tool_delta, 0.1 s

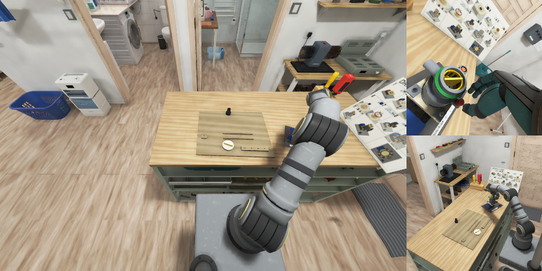R 551 547 425, -1 100 0, 93 1 -37, 22, tips 12 22 104, 20 56 106, 5 56 105. Base. Head 0 53. Camera 675, 0 80 60, 100 0 0

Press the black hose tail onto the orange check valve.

R500500498500500500501t500500500i500500500m500500501 E501500
